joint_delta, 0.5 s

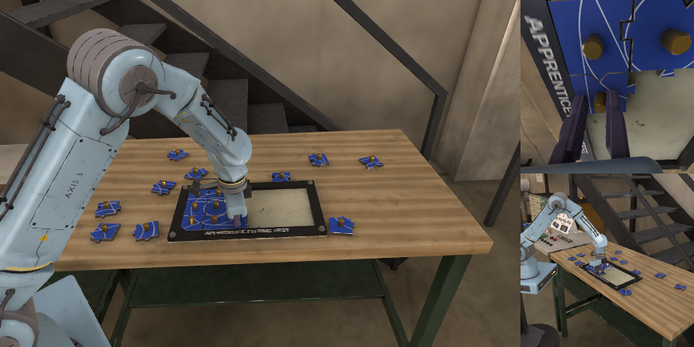R joints 5 37 16 107 -27 44 40, 551 60 31, 0 0 -100, 51 86 0, 21. Torso joints 522. Base. Camera 178 -485 594, 54 63 -56, 75 -66 -3

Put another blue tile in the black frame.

R503480506491502534482509 B500500500
